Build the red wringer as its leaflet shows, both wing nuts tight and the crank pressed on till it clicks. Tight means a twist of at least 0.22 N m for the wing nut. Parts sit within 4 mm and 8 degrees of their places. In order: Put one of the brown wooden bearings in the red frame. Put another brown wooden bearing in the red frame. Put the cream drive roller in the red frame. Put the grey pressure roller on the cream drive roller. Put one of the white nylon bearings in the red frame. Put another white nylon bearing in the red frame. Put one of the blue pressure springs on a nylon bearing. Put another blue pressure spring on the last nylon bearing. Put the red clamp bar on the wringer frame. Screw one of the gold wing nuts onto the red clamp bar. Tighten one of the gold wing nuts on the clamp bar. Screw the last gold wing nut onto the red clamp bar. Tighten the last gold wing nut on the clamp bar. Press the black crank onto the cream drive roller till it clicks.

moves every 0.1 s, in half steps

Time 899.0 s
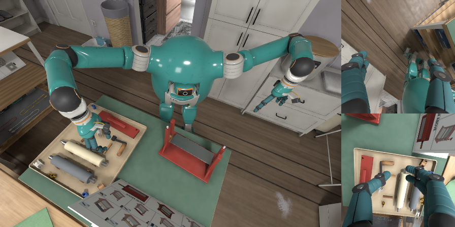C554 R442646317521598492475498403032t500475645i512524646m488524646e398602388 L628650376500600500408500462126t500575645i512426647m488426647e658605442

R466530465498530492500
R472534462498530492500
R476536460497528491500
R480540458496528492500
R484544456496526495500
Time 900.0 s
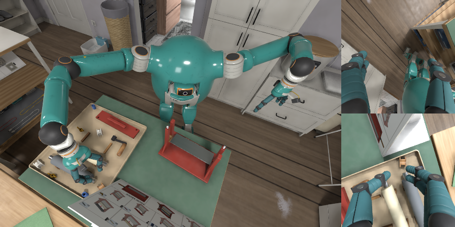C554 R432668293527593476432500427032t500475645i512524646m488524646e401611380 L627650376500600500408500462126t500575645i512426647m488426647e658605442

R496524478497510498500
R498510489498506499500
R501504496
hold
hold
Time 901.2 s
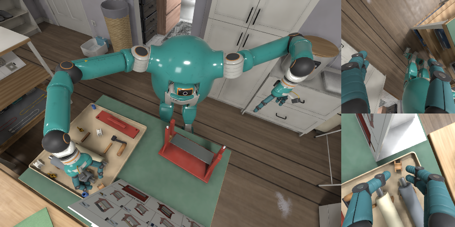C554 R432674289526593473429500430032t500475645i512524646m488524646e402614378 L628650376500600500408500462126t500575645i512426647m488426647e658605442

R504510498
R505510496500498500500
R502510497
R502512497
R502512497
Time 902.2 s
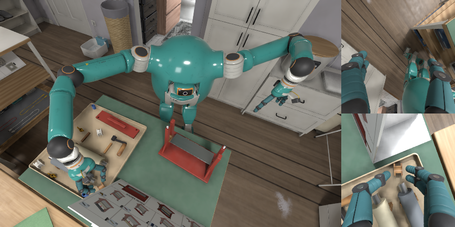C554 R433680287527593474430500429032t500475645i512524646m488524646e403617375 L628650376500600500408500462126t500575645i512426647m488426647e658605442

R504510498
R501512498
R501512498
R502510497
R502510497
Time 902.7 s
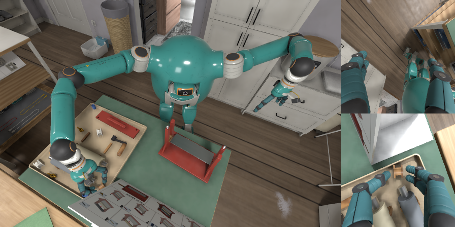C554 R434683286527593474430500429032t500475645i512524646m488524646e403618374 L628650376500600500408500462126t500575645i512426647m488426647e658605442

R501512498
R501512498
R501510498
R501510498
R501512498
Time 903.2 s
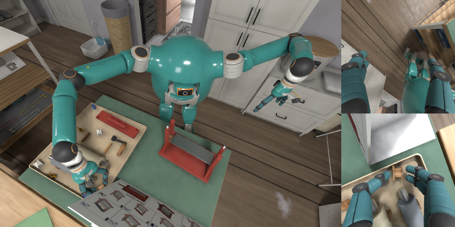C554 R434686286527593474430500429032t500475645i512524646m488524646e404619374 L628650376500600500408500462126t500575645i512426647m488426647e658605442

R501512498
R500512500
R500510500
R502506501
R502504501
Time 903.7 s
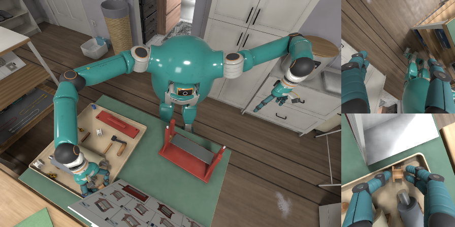C554 R435688286527593474430500429032t500475645i512524646m488524646e404621373 L628650376500600500408500462126t500575645i512426647m488426647e658605442

R500502500
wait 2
Rt500502500i500498500m500498500
Rt500510500i500490500m500490500
Rt500503499i500498500m500498500
Rt500501500i500499500m500499500
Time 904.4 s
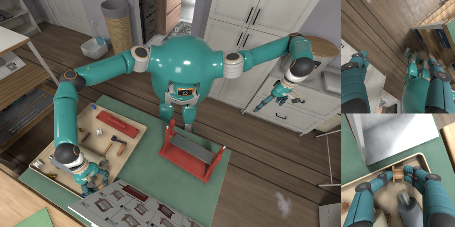C554 R435688286527593474430500429022t500480645i512519646m488519646e404621373 L628650376500600500408500462126t500575645i512426647m488426647e658605442

Rt500500501i500495500m500500501
Rt500499500i500495500m500500501
Rm500501500
Rt500505498i500498499m500496498
Rt500512496i500495498m500491497
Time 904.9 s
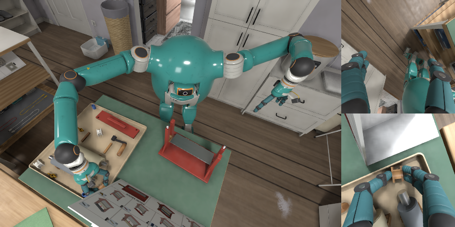C554 R435688286527593474430500429022t500479645i512516647m488520647e404621373 L628650376500600500408500462126t500575645i512426647m488426647e658605442

Rt500518494i500490496m500487496
Ri500489495
Ri500488495m500488496
hold
Ri500488496
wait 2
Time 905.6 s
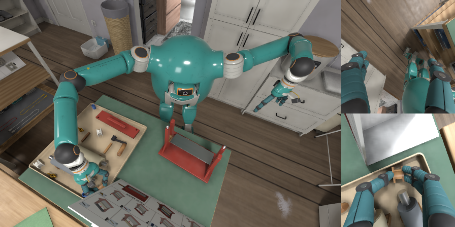C554 R435688286527593474430500429018t500482645i512517646m488518646e404621373 L628650376500600500408500462126t500575645i512426647m488426647e658605442

R499484502
R497466505
R495448511
R494436520500498500500e489466519
R495430525e488462525
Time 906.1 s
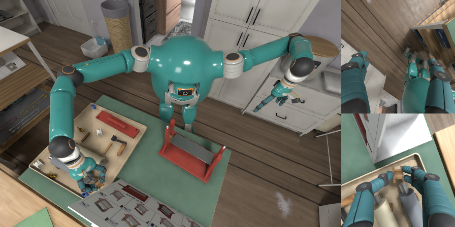C554 R434678288527593474430500428018t500482645i512517646m488518646e402616376 L627650375500600500408500462126t500575645i512426647m488426647e658605442

R500432529500496500500
R505438532500490500500
R511442534502486501500
R519444537502480501500
R524448536502476501500
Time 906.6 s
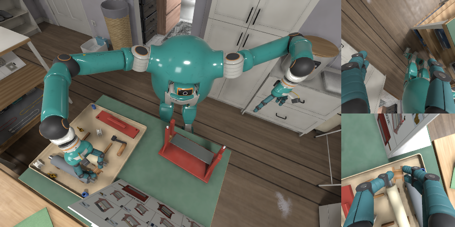C554 R436661297529593477438499421018t500482645i512517646m488518646e399609383 L627650376500600500408500462126t500575645i512426647m488426647e658605442

R527448535502472501500
R533452534502468501500
R535452533502466501500
R535452533502464501500
R539454531502464501500e511480495
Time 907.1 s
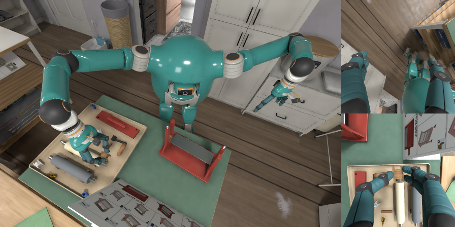C554 R445647307533593487465499407018t500482645i512517646m488518646e400605384 L628650376500600500408500462126t500575645i512426647m488426647e658605442

R542456528502464501500
R548460522502464501500
R553466514502466501500
R556472506502466501500
R561474502500466500500
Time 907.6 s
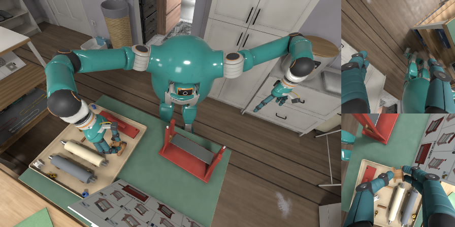C554 R458637313534594499497500400018t500482645i512517646m488518646e405601378 L627650376500600500408500462126t500575645i512426647m488426647e658605442

R567476497500466500500
R572480490500466500500
R574482487500466500500t500513495m500487495e560488451
R574482487500466500500e564484451
R573480491500466500500
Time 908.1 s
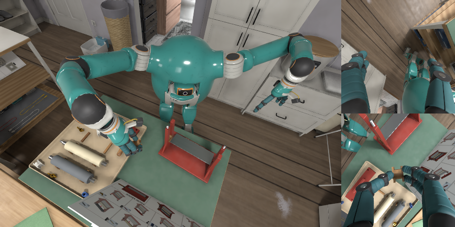C554 R478631311533594510530500405018t500482645i512516646m488518646e420599365 L628650375500600500408500462126t500575645i512426647m488426647e658605442

R573482491500466500500
R567484490500468500500
R560486490500472500500
R548488494498478499500
R534492496498486499500
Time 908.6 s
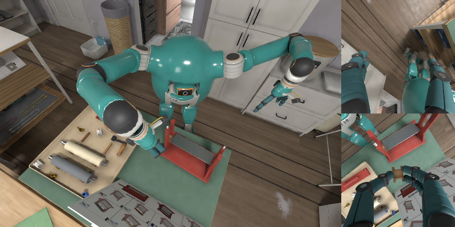C554 R495627309529594519555500417018t500482645i512516646m488518646e437597355 L628650375500600500408500462126t500575645i512426647m488426647e658605442

R516494498500492500500
R504498501
R500500500
hold
B500500501
B499499510
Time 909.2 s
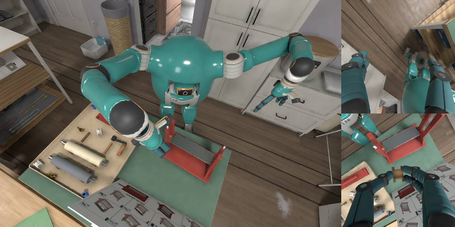C554 R497626308528594520558500419018t500482645i512516646m488518646e440597354 L628650376500600500408500462126t500575645i512426647m488426647e658605442

B498497525
B497495542
B495494555
B494493563
B495493564
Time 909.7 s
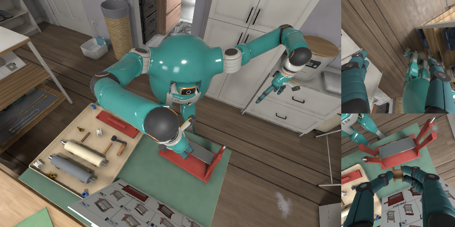C554 R517626308524594524571500430018t500482645i512516646m488518646e453597343 L634650395500600500415500447126t500575645i512426647m488426647e653605466

B496493560
B496495550
B497496536
B498498518
hold
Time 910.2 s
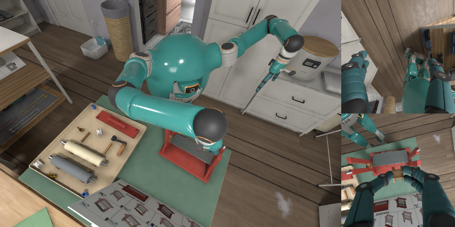C554 R536626310520594528582500442018t500482645i512516646m488518646e467597335 L637650416500600500425500434126t500575645i512426647m488426647e644605489

hold
hold
hold
hold
R512502501
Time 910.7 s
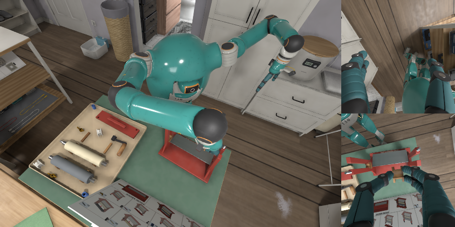C554 R536626310520594528581500442018t500482645i512516646m488518646e467597335 L637650416500600500425500434126t500575645i512426647m488426647e644605489

R524504500
R539506500501498498500
R549508502
R552510501501498498500
R552512501499498497500
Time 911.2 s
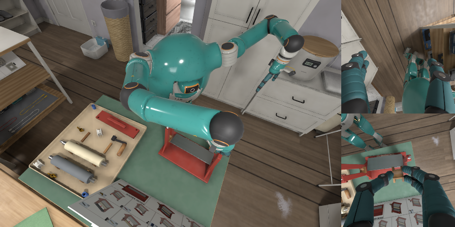C554 R547628310521593529582500443018t500482645i512516646m488518646e477598335 L637650416500600500425500434126t500575645i512426647m488426647e644605489

R548512501499498497500
R540510498501498498500
R528512497
R517514497
R507510497
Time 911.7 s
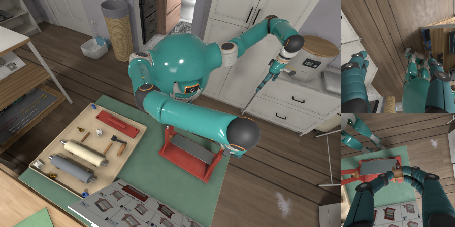C554 R556631310521593530583499444018t500482645i512516646m488518646e487600336 L638650416500600500425500434126t500575645i512426647m488426647e644605489

hold
hold
hold
hold
R498502499499500497500
R497504498
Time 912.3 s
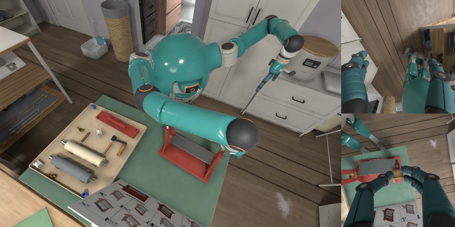C554 R556632310522593529583498444018t500482645i512516646m488518646e487600336 L638650416500600500425500434126t500575645i512426647m488426647e644605489

R497508498
R498512499
R501514498
R501514498
R500514500
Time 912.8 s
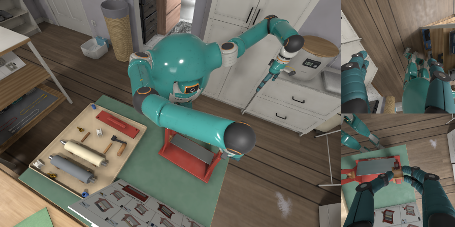C554 R556635309522593530583498444018t500482645i512516646m488518646e485602335 L637650416500600500425500434126t500575645i512426647m488426647e644605489

R498510499500502500500
R500508500
R500506500
Re496494502
hold
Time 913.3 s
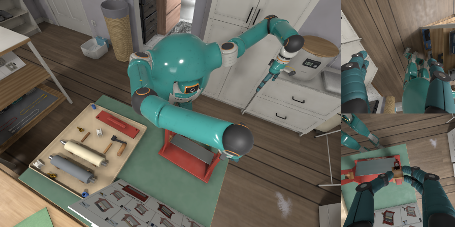C554 R556637309523593529582498443018t500482645i512516646m488518646e484603335 L637650416500600500425500434126t500575645i512426647m488426647e644605489

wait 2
R500500500
R500502500
R502502501
R502504501
R502506501500498500500
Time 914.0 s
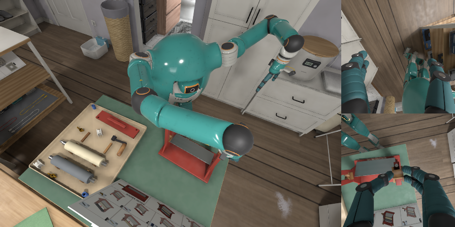C554 R556638309523593529583498444018t500482645i512516646m488518646e484603335 L637650416500600500425500434126t500575645i512426647m488426647e644605489

R500506500
R500506500
R500508500
R500508500
R500500500
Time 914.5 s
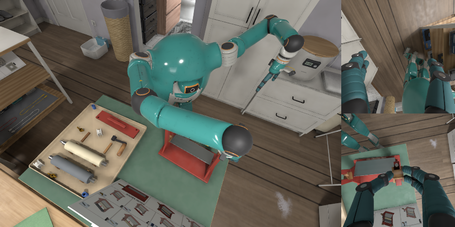C554 R556638309523593530583498444018t500482645i512516646m488517646e484603334 L637650416500600500425500434126t500575645i512426647m488426647e644605489

hold
hold
hold
hold
hold
hold
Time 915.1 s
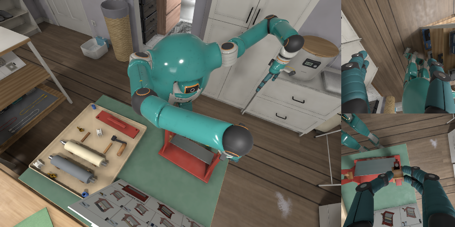C554 R556638309522593530583498444018t500482645i512516646m488517646e484603334 L637650416500600500425500434126t500575645i512426647m488426647e644605489

R500498500
R500498500501502503500
R500500500
R500502500
R498504499
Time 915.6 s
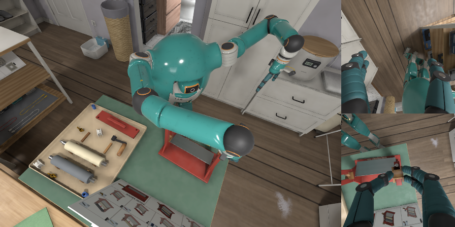C554 R556638309521593530582499443018t500482645i512516646m488517646e485603335 L637650416500600500425500434126t500575645i512426647m488426647e644605489

R500504500
R500506500
R500504500
R500504500
R500506500
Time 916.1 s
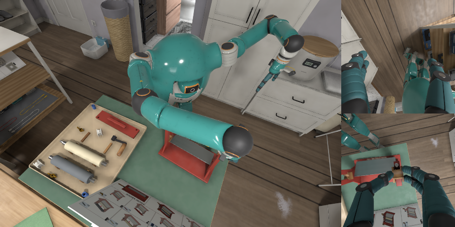C554 R556640309522593530582499443018t500482645i512516646m488517646e484604334 L637650416500600500425500434126t500575645i512426647m488426647e644605489

R500506500
R500506500
R500504500
R500504500
R500504500
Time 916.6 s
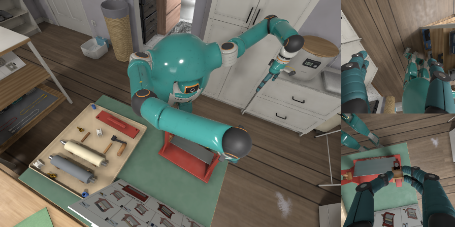C554 R556641309521593530583499444018t500482645i512516646m488517646e484604334 L637650416500600500425500434126t500575645i512426647m488426647e644605489

R500504500
hold
R500502500
hold
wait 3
R500502500
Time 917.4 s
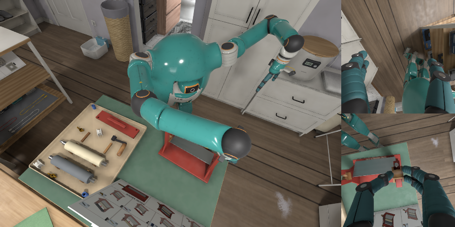C554 R556642309521593530583499443018t500482645i512516646m488517646e484605334 L637650416500600500425500434126t500575645i512426647m488426647e644605489

R500506500t500513496i500488495
R500510500
R500512500
R500512500
R500512500
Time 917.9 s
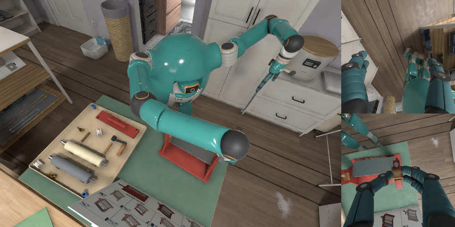C554 R556644309522593530583499444018t500481646i512515646m488517646e483606333 L637650416500600500425500434126t500575645i512426647m488426647e644605489

R500512500
R500512500
R500512500
R500512500
R500510500
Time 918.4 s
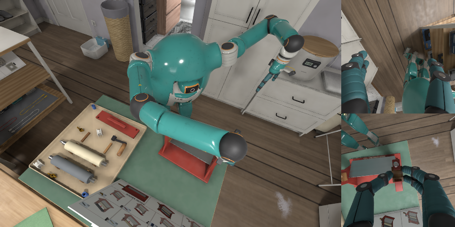C554 R556647309521593530583499444018t500481646i512515646m488517646e482608333 L637650416500600500425500434126t500575645i512426647m488426647e644605489

R500510500
R500512500
R500512500
R500512500
R500512500
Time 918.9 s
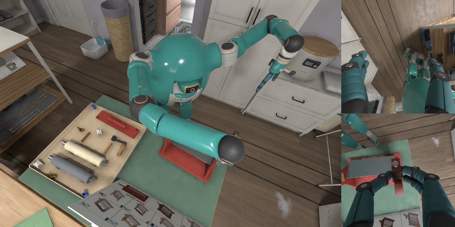C554 R556650309521593530583499444018t500481646i512515646m488517646e482610332 L637650416500600500425500434126t500575645i512426647m488426647e644605489

R500510500
R500510500
R500512500t500515494i500489496
R500512500
R500512500
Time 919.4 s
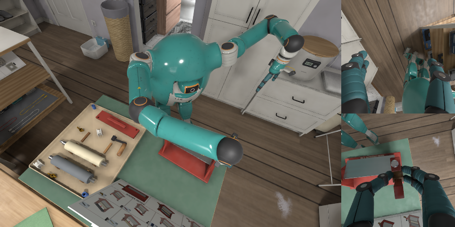C554 R556654309521593530583499444018t500481646i512515646m488517646e481611332 L637650416500600500425500434126t500575645i512426647m488426647e644605489

R500512500
R500512500
R500510500
R499510502
R499512502501498498500
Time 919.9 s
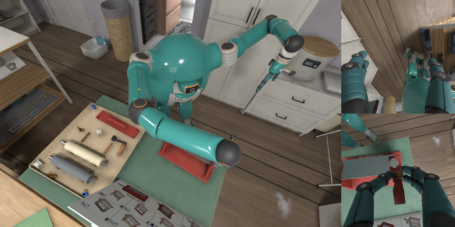C554 R556657309522593530582499443018t500481645i512516646m488517646e480613331 L637650416500600500425500434126t500575645i512426647m488426647e644605489

R500512500
R500512500500500500500e497498501
R500510500
R500510500
R500514500
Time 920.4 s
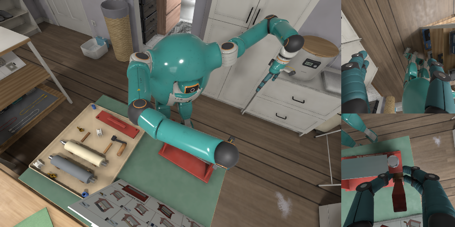C554 R556660309522593530583499444018t500481645i512516646m488517646e480614331 L637650416500600500425500434126t500575645i512426647m488426647e644605489

R500512500
R500508500
R499506502
hold
hold
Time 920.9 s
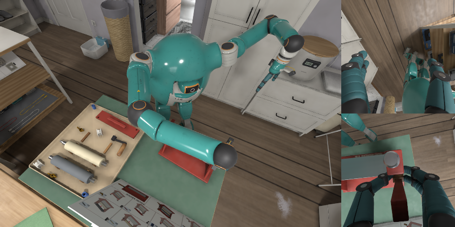C554 R556662309522593530583499444018t500481645i512516646m488517646e479615331 L638650416500600500425500434126t500575645i512426647m488426647e644605489

Rt500514495i500490496m500489496
Rt500507498i500495499m500494499
Rt500499500i500500501m500500501
Rt500498500i500501500m500501500
Rt500497500i500502499m500502499
Rt500496500i500503499m500503499
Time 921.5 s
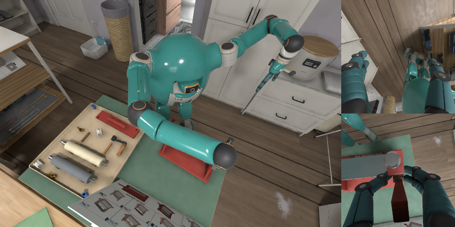C554 R556662309522593530583499444023t500479646i512518646m488520646e479615331 L637650416500600500425500434126t500575645i512426647m488426647e644605489

Rt500494500i500507500m500507500
R500500500
Ri500505501m500504501
hold
hold
Ri500501500
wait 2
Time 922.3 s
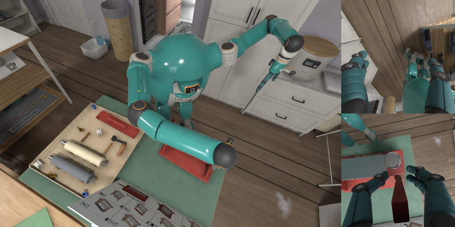C554 R556662310522593530583499444035t500473646i512526647m488526647e479615331 L637650416500600500425500434126t500575645i512426647m488426647e644605489

R501484498
R499466497
R499444497
R498432496
R498424496
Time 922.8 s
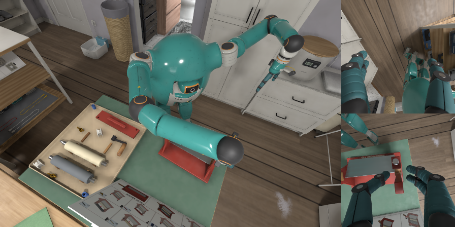C554 R555649309522593530583499444036t500473646i512526647m488526647e481610332 L637650416500600500425500434126t500575645i512426647m488426647e644605489

R498426496
R498430496
R495438497e517462514
R495452497
R497466498
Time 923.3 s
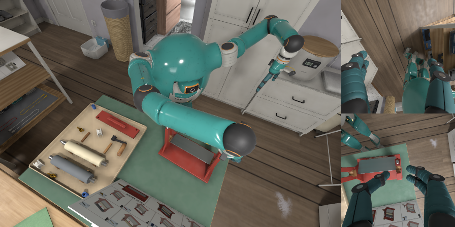C554 R554632308522593530583499444036t500473646i512526647m488526647e486601336 L637650416500600500425500434126t500575645i512426647m488426647e644605489

R500482500
hold
hold
hold
R479498498499504502500t500492500i500508500m500508500
R458494498498508503500t500490500i500510500m500510500
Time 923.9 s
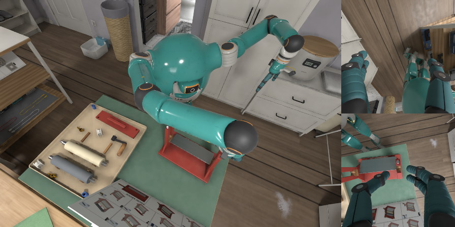C554 R553631308521593529582499443038t500472646i512527647m488527647e485599336 L638650416500600500425500434126t500575645i512426647m488426647e644605489

R436488498495512504500
R422484498494516506500
R416482499494518508500e416482504
R416486499494520508500
R418490503496520507500
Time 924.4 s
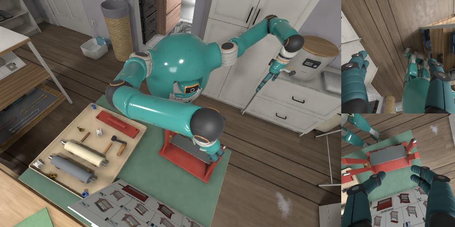C554 R532627307520596521572500431055t500464646i512535647m488535647e463596335 L637650416500600500425500434126t500575645i512426647m488426647e644605489

R416498506497522508500
R417502509497524508500
R417508512497524508500
R418514515497524508500e421500529
R417518516498526506500e423498532
